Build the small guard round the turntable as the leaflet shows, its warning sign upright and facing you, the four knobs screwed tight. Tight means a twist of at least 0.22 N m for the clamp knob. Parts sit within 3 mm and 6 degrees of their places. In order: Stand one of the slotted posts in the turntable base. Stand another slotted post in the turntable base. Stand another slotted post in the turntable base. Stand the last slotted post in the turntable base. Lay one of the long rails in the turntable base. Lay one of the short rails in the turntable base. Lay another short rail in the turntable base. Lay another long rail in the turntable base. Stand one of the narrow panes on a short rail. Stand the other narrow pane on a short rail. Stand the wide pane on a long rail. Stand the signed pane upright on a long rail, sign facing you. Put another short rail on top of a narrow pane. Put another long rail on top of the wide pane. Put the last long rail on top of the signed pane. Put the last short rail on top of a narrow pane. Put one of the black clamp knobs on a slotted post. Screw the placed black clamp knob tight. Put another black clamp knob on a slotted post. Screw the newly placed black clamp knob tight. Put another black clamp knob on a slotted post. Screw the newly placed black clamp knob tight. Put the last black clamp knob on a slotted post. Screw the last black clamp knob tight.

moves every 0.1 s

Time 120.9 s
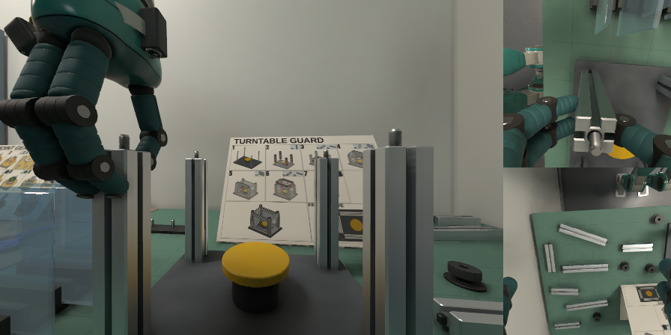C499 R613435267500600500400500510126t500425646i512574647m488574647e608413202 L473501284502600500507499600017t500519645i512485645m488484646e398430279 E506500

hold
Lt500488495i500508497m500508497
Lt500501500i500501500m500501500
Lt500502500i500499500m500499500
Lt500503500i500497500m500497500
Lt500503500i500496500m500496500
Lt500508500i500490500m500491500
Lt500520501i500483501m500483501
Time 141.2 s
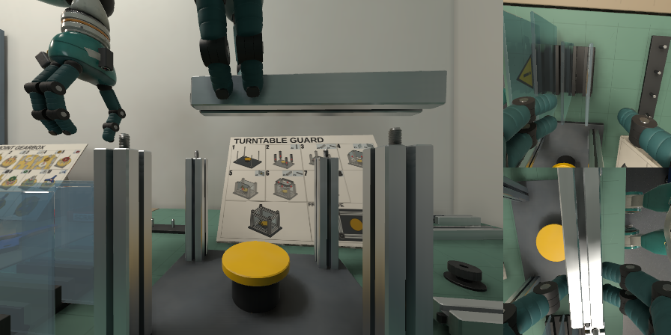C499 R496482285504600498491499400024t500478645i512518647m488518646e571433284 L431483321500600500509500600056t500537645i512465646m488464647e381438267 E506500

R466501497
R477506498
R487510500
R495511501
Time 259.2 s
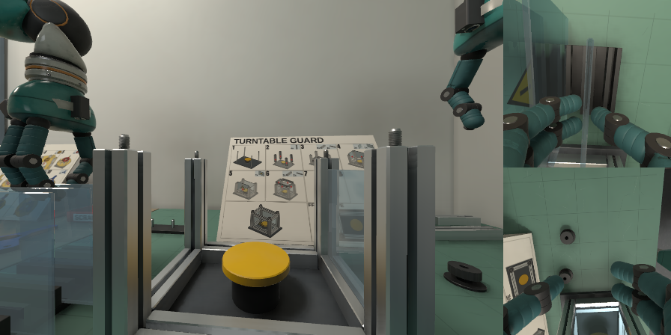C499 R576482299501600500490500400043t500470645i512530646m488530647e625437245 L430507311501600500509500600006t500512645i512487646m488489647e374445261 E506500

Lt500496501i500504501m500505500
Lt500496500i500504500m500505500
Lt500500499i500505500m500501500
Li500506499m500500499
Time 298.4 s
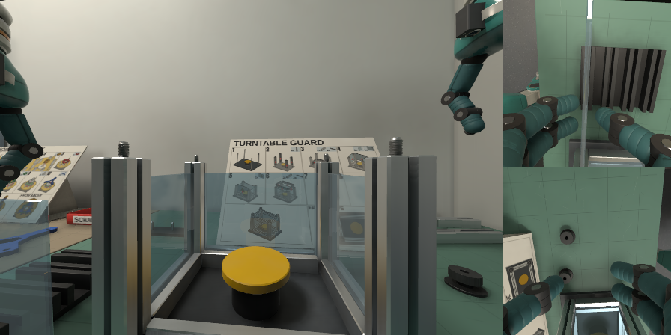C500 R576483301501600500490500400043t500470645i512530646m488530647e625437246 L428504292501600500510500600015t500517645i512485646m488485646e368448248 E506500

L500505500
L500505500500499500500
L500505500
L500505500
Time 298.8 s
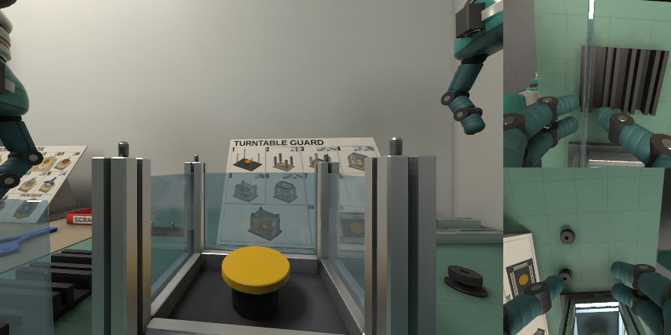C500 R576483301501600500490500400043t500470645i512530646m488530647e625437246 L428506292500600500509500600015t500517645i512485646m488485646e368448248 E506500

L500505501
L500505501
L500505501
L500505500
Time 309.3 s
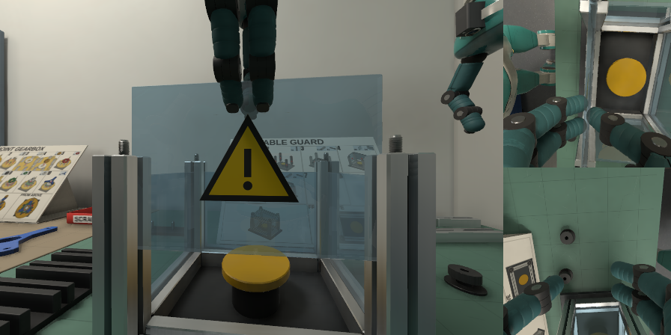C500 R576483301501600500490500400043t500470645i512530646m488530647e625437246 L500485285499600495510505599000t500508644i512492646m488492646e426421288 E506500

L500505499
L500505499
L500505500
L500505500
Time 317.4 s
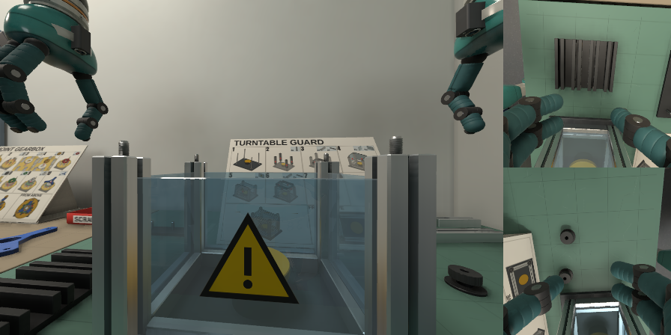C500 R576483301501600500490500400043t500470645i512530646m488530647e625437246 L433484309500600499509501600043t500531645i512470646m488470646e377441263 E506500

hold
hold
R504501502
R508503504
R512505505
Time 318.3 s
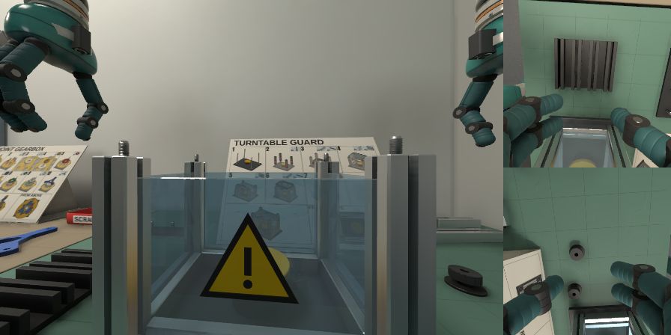C500 R588488306501600499490499401043t500470645i512530646m488530647e627440244 L433484309500600499509501600043t500531645i512470646m488470646e377441263 E506500

R533513513
R535514514501501500500
R536515515501501500500
R536516516
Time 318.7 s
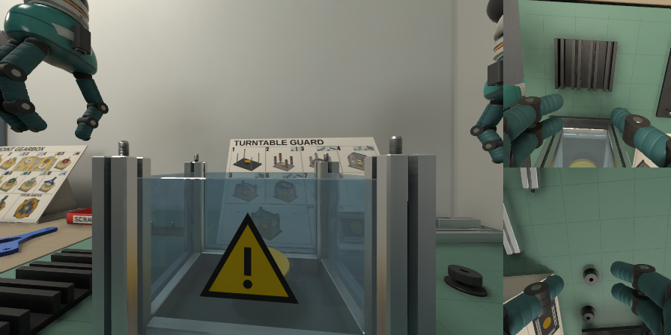C500 R604494312500600500488500401043t500470645i512530646m488530647e629444243 L433484309500600499509501600043t500531645i512470646m488470646e377441263 E506500

R537517516500501499500
R537517516
R537516517501501500500e498504507
R537515517501502500500e497503509 Le500497498
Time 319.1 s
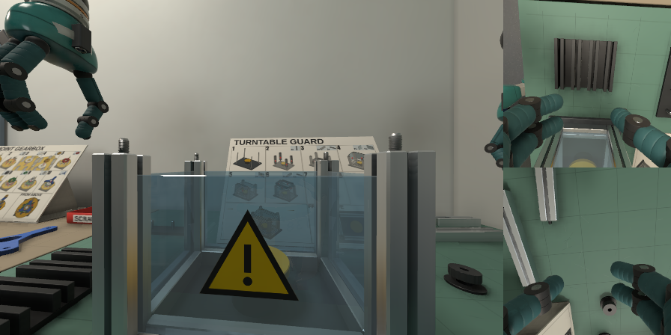C500 R620501320500600500486500401043t500470645i512530646m488530647e629446245 L433484309500600499509501600043t500531645i512470646m488470646e377441264 E506500

R537514517
R537514516
R537518515500501500500
R536517515
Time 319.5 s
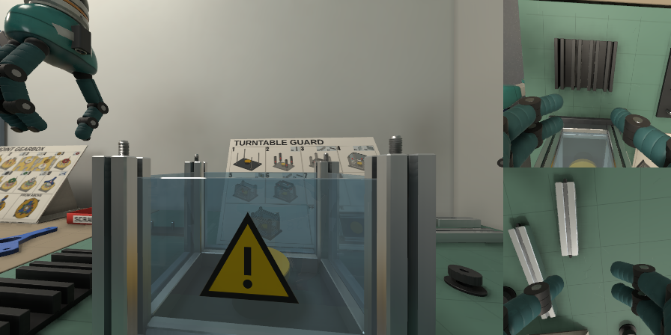C500 R636508327499600500485500401043t500470645i512530646m488530647e627450252 L433484309500600499509501600043t500531645i512470646m488470646e377440263 E506500

R534518513500501499500
R527522510
R519526508501501499500
R511528505
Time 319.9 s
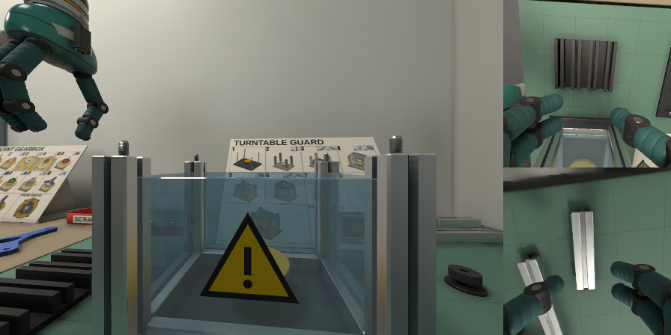C500 R647518331500600500483500401043t500470645i512530646m488530647e624456260 L433484309500600499509501600043t500531645i512470646m488470646e377440263 E506500

R505528502
R501525501
R499520500
R499515500
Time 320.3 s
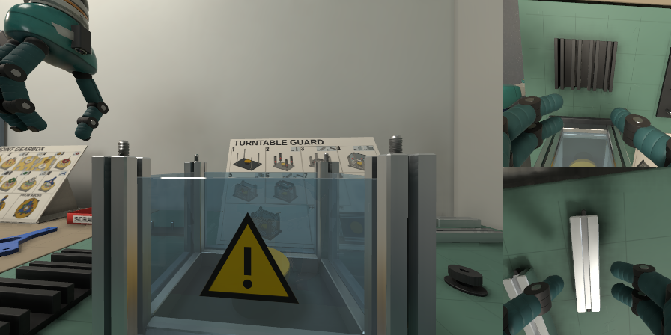C500 R648529331500600500484500401043t500470645i512530646m488530647e624461261 L433484309500600499509501600043t500531645i512470646m488470646e377440263 E506500

R500510500
R500506500
hold
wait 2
R500500500
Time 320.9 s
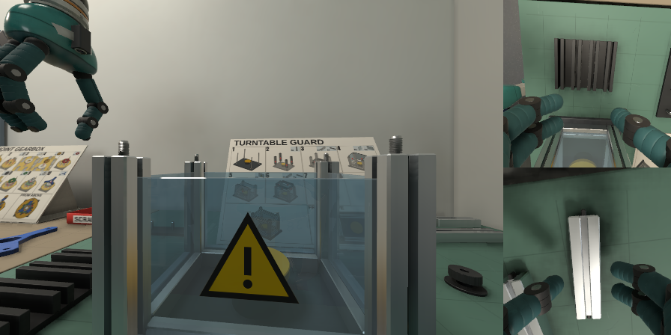C500 R648531331500600500483500401043t500470645i512530646m488530647e625462261 L433484309500600499509501600043t500531645i512470646m488470646e377440263 E506500

R500502501
R500504501
R500505501
R500505500
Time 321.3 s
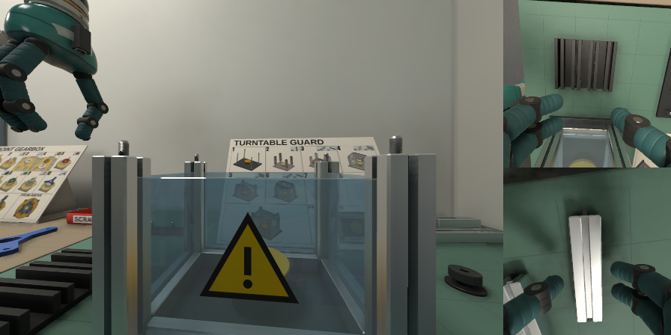C500 R648532331500600500483500401043t500470645i512530646m488530647e624463261 L433484309500600499509501600043t500531645i512470646m488470646e377440263 E506500

R500505500
R500505500
R500505501
R500504501
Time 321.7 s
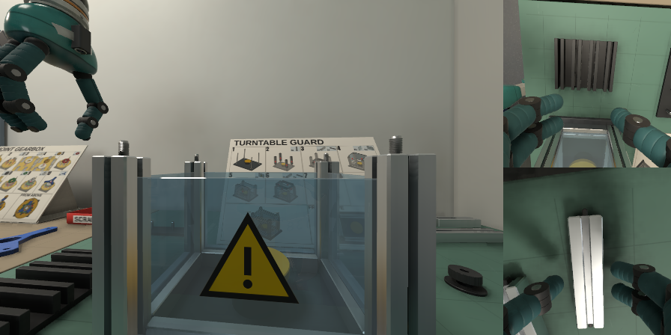C500 R648534331500600500483500401043t500470645i512530646m488530647e624464262 L433484309500600499509501600043t500531645i512470646m488470646e377440263 E506500

R500504500
R500505500
R500505500
R500505500
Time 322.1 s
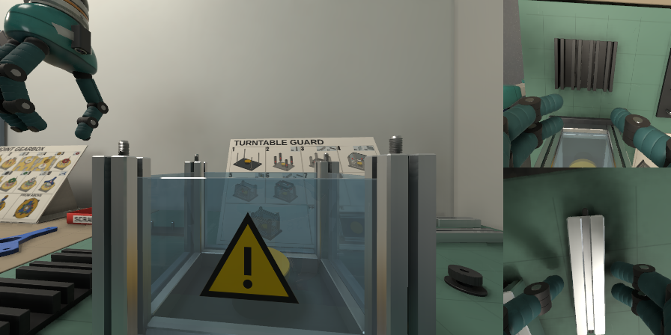C500 R648536331500600500483500401043t500470645i512530646m488530647e624465262 L433484309500600499509501600043t500531645i512470646m488470646e377440263 E506500

R500504499
R500503499
hold
hold
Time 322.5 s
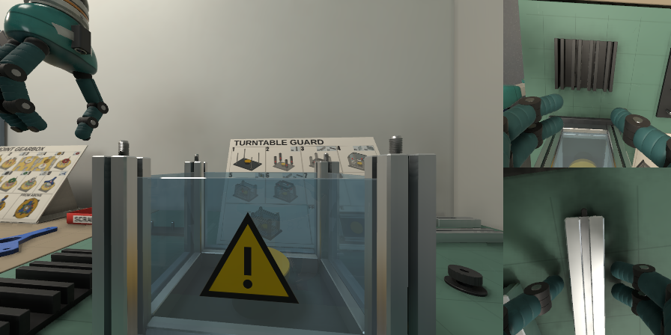C500 R648538331500600500483500401043t500470645i512530646m488530647e624465262 L433484309500600499509501600043t500531645i512470646m488470646e377440263 E506500

hold
Rt500504501i500496501m500494500
hold
Rt500504500i500495500
Rt500506500i500494500m500494500
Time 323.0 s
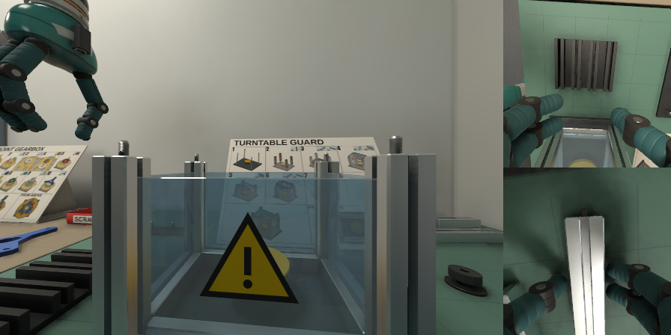C500 R648538331500600500483500401035t500474646i512525647m488525647e624465262 L433484309500600499509501600043t500531645i512470646m488470646e377440263 E506500

Rt500506500i500494500m500495500
Rt500505500i500495500m500494500
Ri500494500m500498500
Rt500510496i500492497m500492497
Rt500520492i500486495m500485495
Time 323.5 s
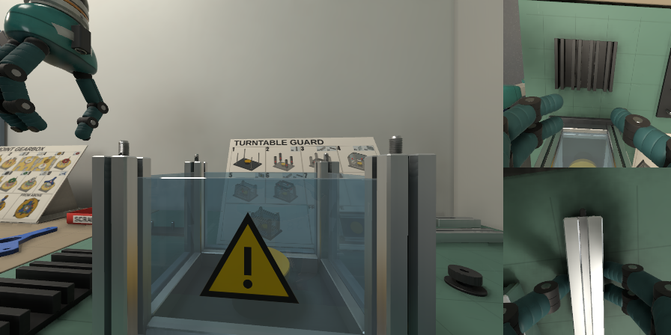C500 R648538331500600500483500401026t500478646i512521647m488521647e624465262 L433484309500600499509501600043t500531645i512470646m488470646e377440263 E506500

Rt500528487i500480492m500479492
Rt500526488i500480492
Rt500526488i500479492m500479492
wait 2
R500498500
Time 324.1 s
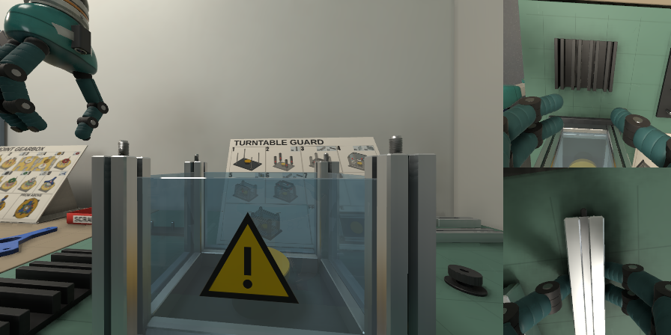C500 R648538331500600500483500401024t500480645i512521647m488520647e624465262 L433484309500600499509501600043t500531645i512470646m488470646e377440263 E506500

R500493500
R500486500
R500481500
R498477499e499485498
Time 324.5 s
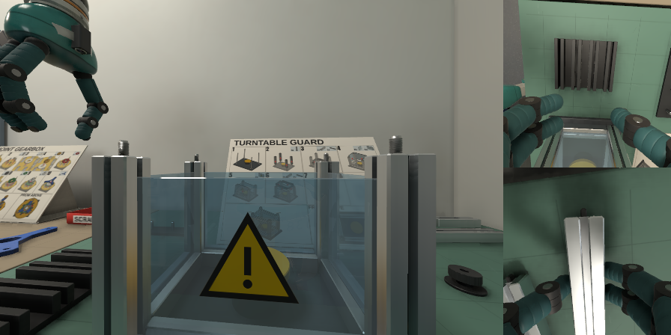C500 R648531331500600500484500401024t500480645i512521647m488520647e624463261 L433484309500600499509501600043t500531645i512470646m488470646e377440263 E506500

R494473498500498500500e501484495
R485472496500494500500e504484489
R474476491499489500500
R466475490500486501500 L500499500
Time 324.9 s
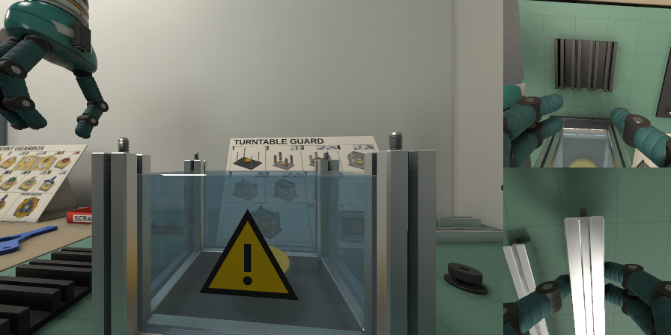C499 R639519327500600500495500400024t500480645i512520647m488520647e626455255 L433484308500600499509501600043t500531645i512470646m488470646e377440262 E506500

R463477488500484501500
R461476488500484500500
R459477488500484500500
R458477488500483501500
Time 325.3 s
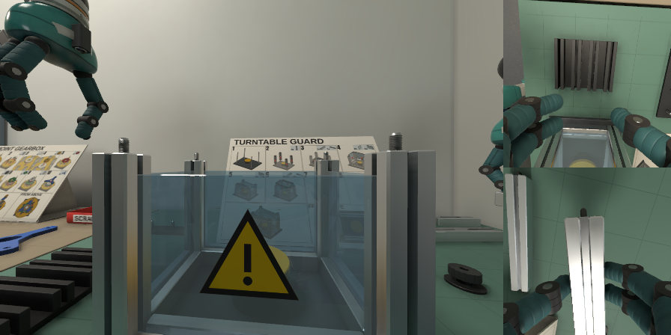C500 R622509323500600501520501402024t500480645i512520647m488520647e628450249 L433484309500600499509501600043t500531645i512470646m488470646e377440263 E506500

R459476487499483501500
R460476487499483500500
R460477488500483500500e497488498
R459477488500484501500
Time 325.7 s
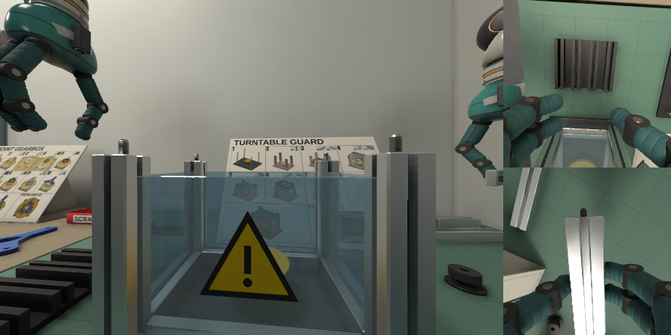C500 R604499318500600501544501410024t500480645i512520647m488520647e628446247 L433484309500600499509501600043t500531645i512470646m488470646e377440263 E506500

R459476487499484501500
R461477487499483500500
R461476487500483500500
R459478487500484500500
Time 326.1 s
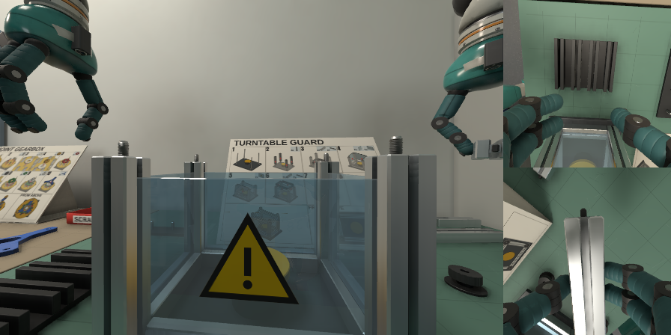C500 R586489312500600501565500424024t500480645i512520647m488520647e626442248 L433484309500600499509501600043t500531645i512470646m488470646e377440263 E506500

R456481488499484501500
R455486490499483501500e486488514
R454491491500483500500
R454495492500484500500
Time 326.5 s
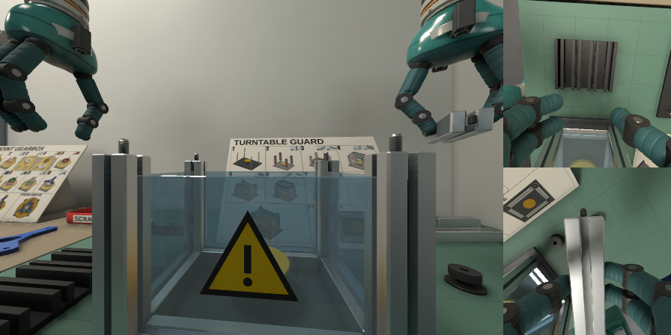C500 R567483308500600501582500443024t500480645i512520647m488520647e620437255 L433484309500600499509501600043t500531645i512470646m488470646e377440263 E506500

R455498493499484501500
R455500495499483501500
R455500495500483500500e477492521
R455499494500484500500e475491520
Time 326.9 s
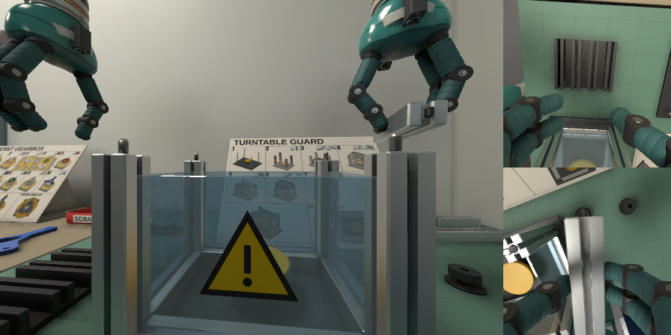C500 R547483305500600500594500466024t500480645i512520647m488520647e610434264 L433484309500600499509501600043t500531645i512470646m488470646e377440263 E506500

R455499493500484501500e474493520
R455500493500485501500e472494520
R455501495500487500500e469495520
R454501498500490500500e465495520
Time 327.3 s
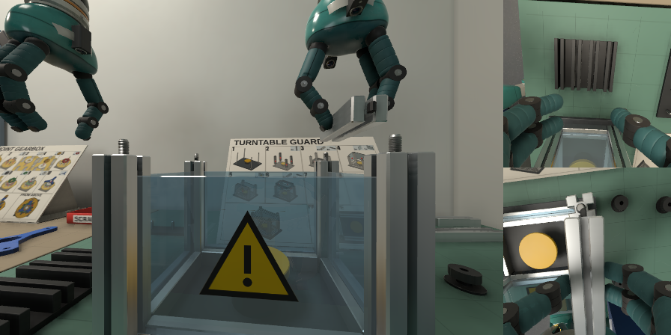C500 R529483303500600500599500485024t500480645i512520647m488520647e597431273 L433484309500600499509501600043t500531645i512470646m488470646e377440263 E506500

R452500501500494501500
R451499503
R451500504
R451499504
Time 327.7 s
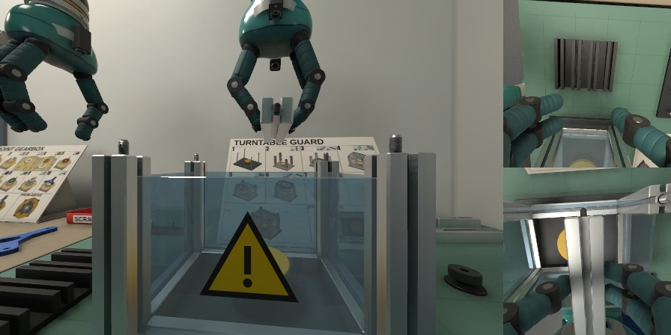C500 R505483304500600500599500490024t500480645i512520647m488520647e579430282 L433484309500600499509501600043t500531645i512470646m488470646e377440263 E506500

R451500505e453497509
R453501505e454498506
R455500505
R459500505
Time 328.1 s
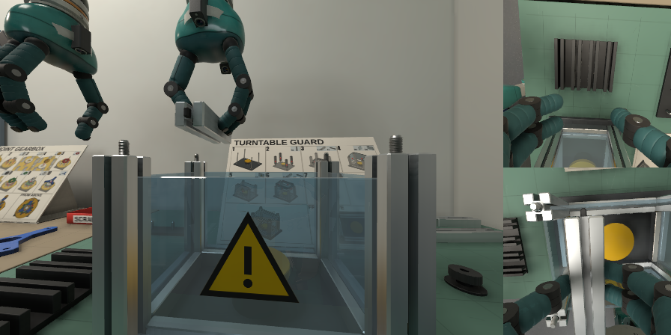C500 R482488307500600500599500489024t500480645i512520647m488520647e553435286 L428489311500600499510501600043t500531645i512470646m488470646e372445265 E506500

R464501504
R474504503
R485510501
R494514501
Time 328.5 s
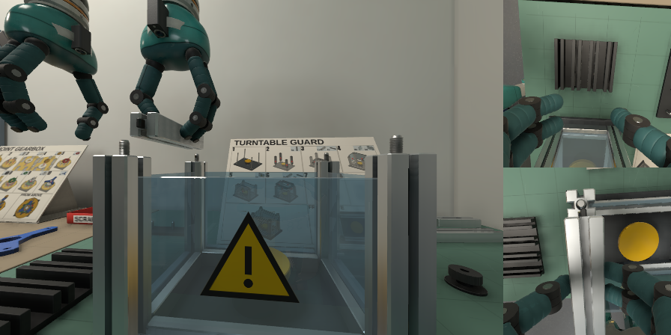C500 R470492308500600500599500489024t500480645i512520647m488520647e542437286 L428489311500600499510501600043t500531645i512470646m488470646e372445265 E506500

R499514500
R500509500
hold
hold
hold
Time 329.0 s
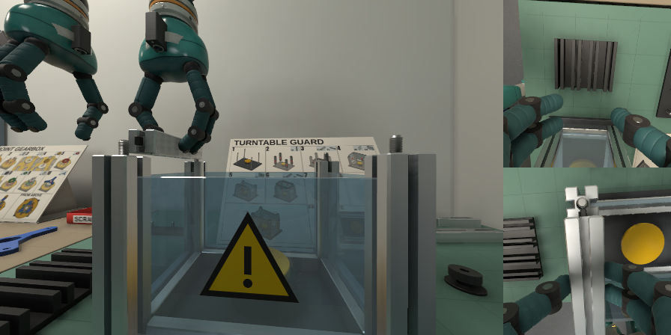C500 R475490307499600500599501490024t500480645i512520647m488520647e547434286 L433484309500600499509501600043t500531645i512470646m488470646e377440263 E506500

hold
R500500499500500499500
R499500498500499497500
R499500497500499497500t500524489i500478491m500478491
R499501497500500497500
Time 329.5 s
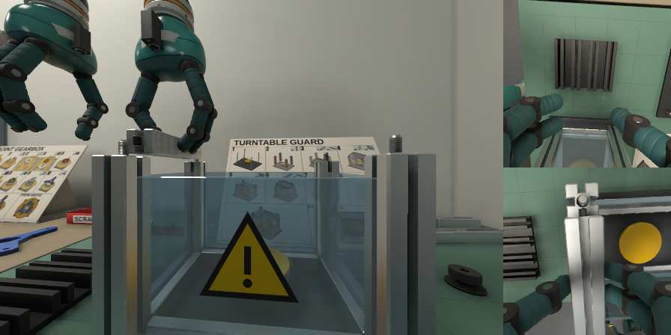C500 R475490306502600500600498491024t500480645i512520647m488520647e545434286 L433484309500600499509501600043t500531645i512470646m488470646e377440263 E506500

R500502498
R500503500
R501504501
R500505500
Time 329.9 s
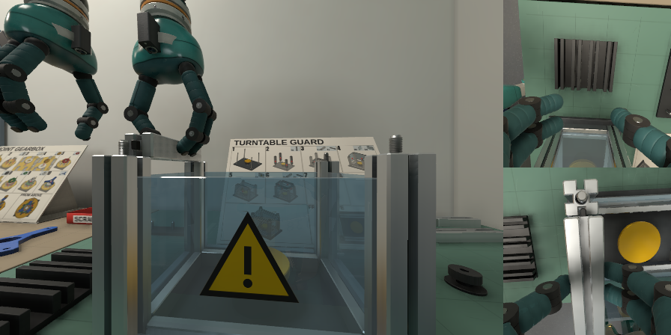C500 R475491306504600500599496490024t500480645i512520646m488520646e544434286 L433484309500600499509501600043t500531645i512470646m488470646e377440263 E506500

R500504500
R500504500
R501505500
R501505499
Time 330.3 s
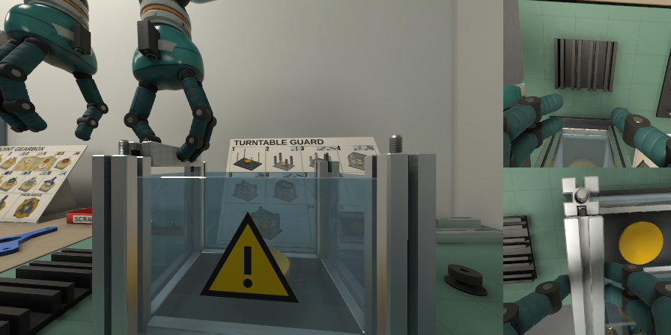C500 R475494306504600500599496490024t500480645i512520646m488520646e544435286 L433484309500600499509501600043t500531645i512470646m488470646e377440263 E506500

R500504500
R500504500
R500505500
R500505500
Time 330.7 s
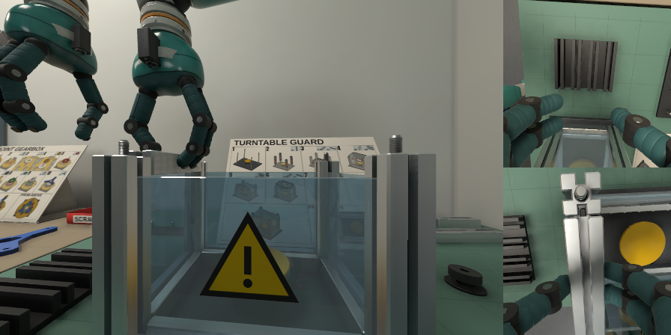C500 R475495306504600500599496491024t500480645i512520646m488520646e545436287 L433484309500600499509501600043t500531645i512470646m488470646e377440263 E506500

R500504500
R500504500
R500504500
R500504500
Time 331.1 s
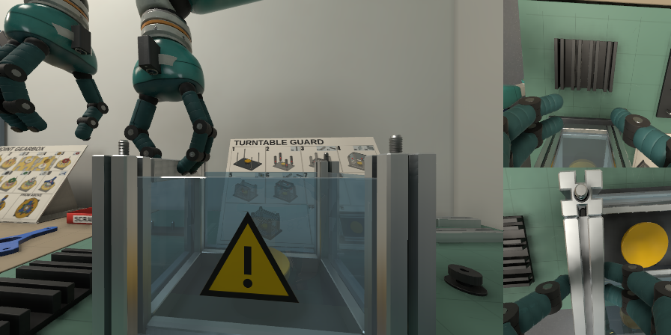C500 R475497306504600500599496490024t500480645i512520646m488520646e545437287 L433484309500600499509501600043t500531645i512470646m488470646e377440263 E506500

R500504500
R500500500
hold
R500500500
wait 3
Rt500515495i500487496m500487496
Rt500503499i500498499m500498499
Rt500499500i500501500m500501500
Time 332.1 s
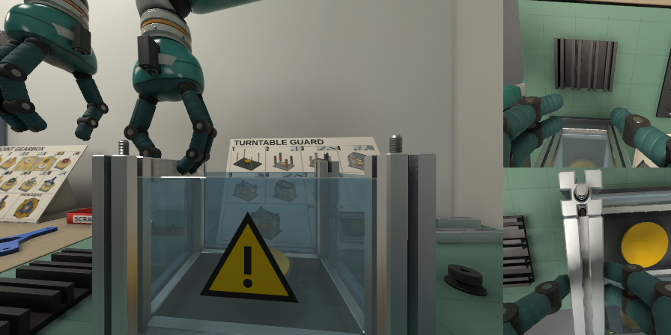C500 R475497306504600500599496490026t500478645i512521647m488521646e545437287 L433484309500600499509501600043t500531645i512470646m488470646e377440263 E506500

Rt500498500i500502500m500502500
Rt500497500i500503500m500503500
Rt500496500i500505500m500505500
Rt500495500
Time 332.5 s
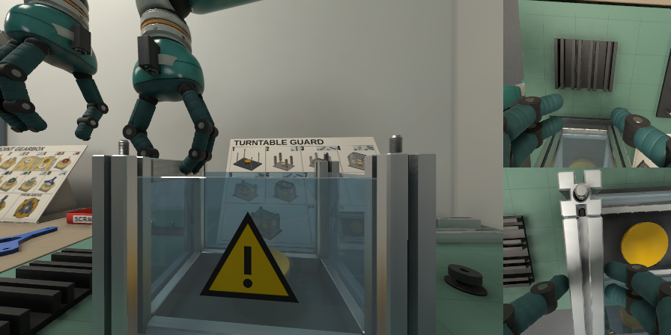C500 R475497306504600500599496490032t500475645i512524647m488524647e545437287 L433484309500600499509501600043t500531645i512470646m488470646e377440263 E506500

Rt500497500
hold
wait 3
R500498500
R500494500
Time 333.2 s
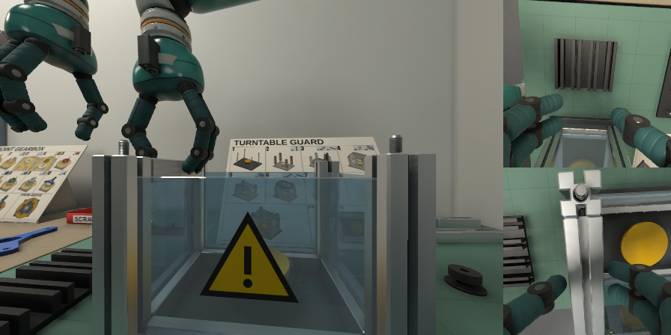C500 R475497306504600500599496490038t500472645i512527647m488527647e544437287 L433484309500600499509501600043t500531645i512470646m488470646e377440263 E506500

R500487500
R500481500
R502476500
R505473499500502500500
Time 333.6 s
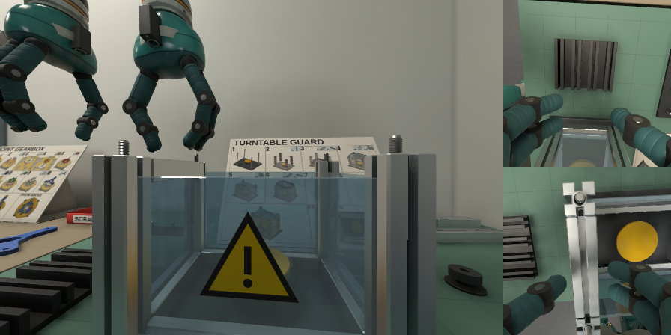C500 R475489306504600500599496490038t500472645i512527647m488527647e544433285 L433484309500600499509501600043t500531645i512470646m488470646e377440263 E506500

R513475499500506500500
R527483500500511501500
R540489501501516501500
R546491502500518500500
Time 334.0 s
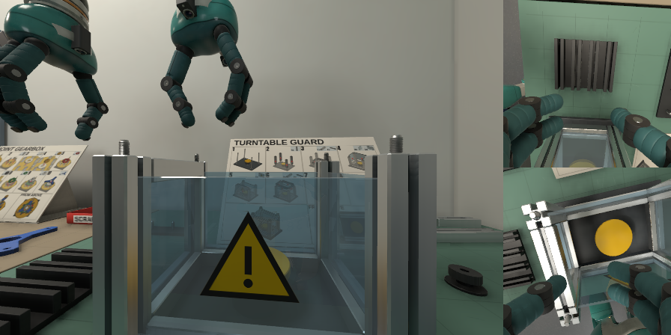C500 R484485307502600500596498471038t500472645i512527647m488527647e550433285 L428489311500600499510501600043t500531645i512470646m488470646e372445265 E506500

R546491503500519500500
R545492502500519501500e542491489
R545492500500519501500
R546492500500519500500
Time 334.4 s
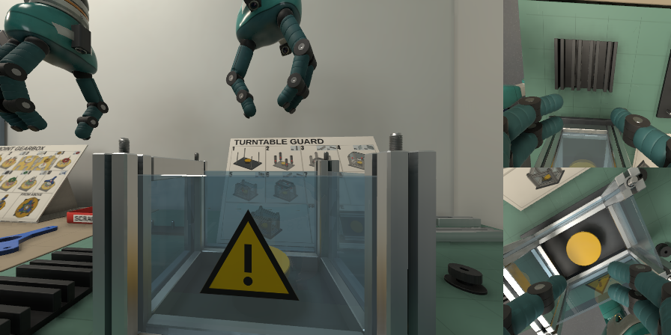C500 R504481308501600500583499445038t500472645i512527647m488527647e569430280 L428488311500600499510501600043t500531645i512470646m488470646e372445265 E506500

R547493500500519500500
R546494501500518500500
R546495502500518500500
R545495502500519501500
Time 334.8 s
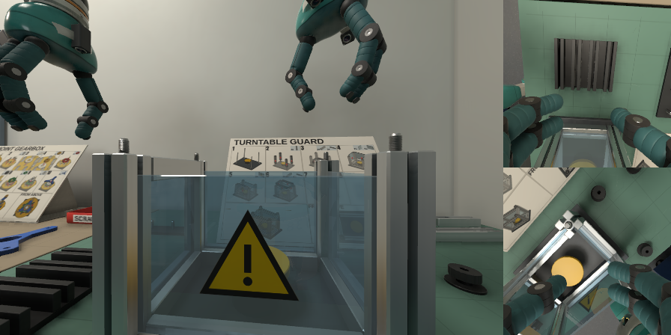C500 R529474307500600501565500424038t500472645i512527647m488527647e592425272 L433484309500600499509501600043t500531645i512470646m488470646e377440263 E506500

R543495502500519502500e532501479
R541494503500518502500e529501478
R540494503500518503500e527503479
R539495504500518504500
